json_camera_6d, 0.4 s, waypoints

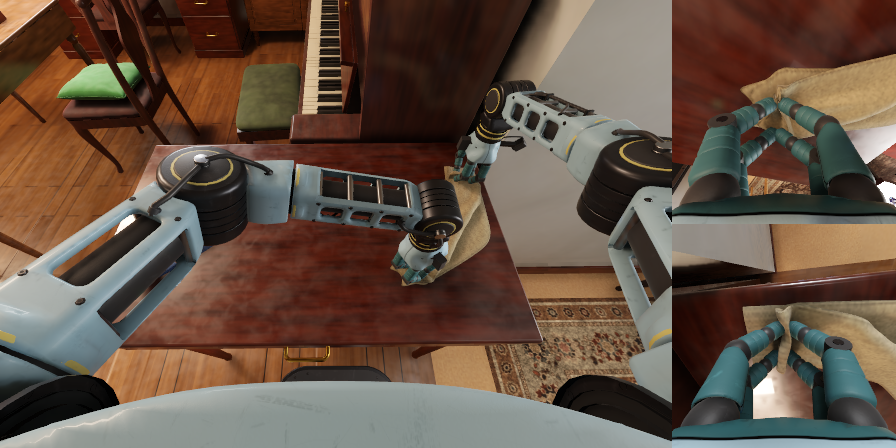R 337 -127 730, 0 52 85, -8 85 -52, 0, tips 19 -6 132, 19 10 132, -19 6 132, -19 -10 132. L 173 91 591, 13 51 85, 86 -49 16, 0, tips 18 1 131, 19 -15 131, -19 -14 129, -19 -4 127. Base. Head 0 58. Camera 703, 0 -53 -85
{"right": {"position": [0.337, -0.127, 0.730], "rotation": [0.997, 0.066, -0.043, -0.078, 0.849, -0.522], "gripper": 0.000, "thumb": [0.019, -0.006, 0.132], "index": [0.019, 0.010, 0.132], "middle": [-0.019, 0.006, 0.132], "ring": [-0.019, -0.010, 0.132]}, "left": {"position": [0.173, 0.091, 0.591], "rotation": [-0.493, -0.712, 0.500, 0.860, -0.487, 0.155], "gripper": 0.000, "thumb": [0.018, 0.001, 0.131], "index": [0.019, -0.015, 0.131], "middle": [-0.019, -0.014, 0.129], "ring": [-0.019, -0.004, 0.127]}, "base": [0.000, 0.000, 0.000], "head": [0.000, 1.013]}

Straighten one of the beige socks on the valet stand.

{"right": {"position": [0.337, -0.130, 0.727], "rotation": [0.997, 0.066, -0.042, -0.078, 0.850, -0.521], "gripper": 0.032, "thumb": [0.019, -0.033, 0.132], "index": [0.019, 0.035, 0.132], "middle": [-0.019, 0.035, 0.132], "ring": [-0.019, -0.036, 0.132]}, "left": {"position": [0.173, 0.089, 0.587], "rotation": [-0.494, -0.711, 0.501, 0.859, -0.487, 0.156], "gripper": 0.035, "thumb": [0.018, 0.035, 0.132], "index": [0.019, -0.036, 0.131], "middle": [-0.019, -0.037, 0.131], "ring": [-0.019, 0.030, 0.132]}, "base": [0.000, 0.000, 0.000], "head": [0.000, 1.013]}
